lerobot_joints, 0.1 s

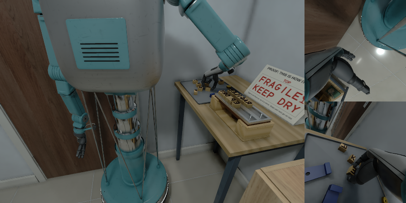R joints -21 42 22 83 86 -76 -95, 245 -464 827, 0 0 -100, 43 90 0, 20, tips 15 22 124, 15 71 126, 6 43 74. L joints -9 5 -9 24 -6 -31 28, -74 279 542, -82 -3 -57, -54 -29 79, 96, tips 15 12 123, 21 -106 124, 4 -106 125. Torso joints 418. Base. Camera -648 -204 1268, 85 8 -52, 8 -100 -3
{"right_j1.pos": -21.5, "right_j2.pos": 41.6, "right_j3.pos": 21.7, "right_j4.pos": 83.2, "right_j5.pos": 85.7, "right_j6.pos": -75.9, "right_j7.pos": -95.3, "right_grip.pos": 21, "right_thumb_x.pos": 15.1, "right_thumb_y.pos": 22.4, "right_thumb_z.pos": 124.5, "right_index_x.pos": 14.9, "right_index_y.pos": 71.4, "right_index_z.pos": 125.6, "right_middle_x.pos": 6.4, "right_middle_y.pos": 43.5, "right_middle_z.pos": 74.0, "left_j1.pos": -9.3, "left_j2.pos": 4.5, "left_j3.pos": -8.9, "left_j4.pos": 23.5, "left_j5.pos": -6.2, "left_j6.pos": -31.1, "left_j7.pos": 28.2, "left_grip.pos": 100, "left_thumb_x.pos": 15.2, "left_thumb_y.pos": 12.0, "left_thumb_z.pos": 123.1, "left_index_x.pos": 21.2, "left_index_y.pos": -105.7, "left_index_z.pos": 124.2, "left_middle_x.pos": 4.1, "left_middle_y.pos": -106.2, "left_middle_z.pos": 125.3, "t1.pos": 418.0, "forward.pos": 0.0, "left.pos": 0.0, "turn_left.pos": 0.0}

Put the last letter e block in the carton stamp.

{"right_j1.pos": -21.5, "right_j2.pos": 41.6, "right_j3.pos": 21.7, "right_j4.pos": 83.2, "right_j5.pos": 85.7, "right_j6.pos": -75.9, "right_j7.pos": -95.3, "right_grip.pos": 14, "right_thumb_x.pos": 15.1, "right_thumb_y.pos": 27.5, "right_thumb_z.pos": 124.5, "right_index_x.pos": 14.9, "right_index_y.pos": 65.4, "right_index_z.pos": 125.6, "right_middle_x.pos": 6.4, "right_middle_y.pos": 43.5, "right_middle_z.pos": 74.2, "left_j1.pos": -9.3, "left_j2.pos": 4.5, "left_j3.pos": -8.9, "left_j4.pos": 23.5, "left_j5.pos": -6.2, "left_j6.pos": -31.1, "left_j7.pos": 28.2, "left_grip.pos": 100, "left_thumb_x.pos": 15.2, "left_thumb_y.pos": 12.0, "left_thumb_z.pos": 123.1, "left_index_x.pos": 21.2, "left_index_y.pos": -105.6, "left_index_z.pos": 124.2, "left_middle_x.pos": 4.1, "left_middle_y.pos": -106.2, "left_middle_z.pos": 125.3, "t1.pos": 418.0, "forward.pos": 0.0, "left.pos": 0.0, "turn_left.pos": 0.0}
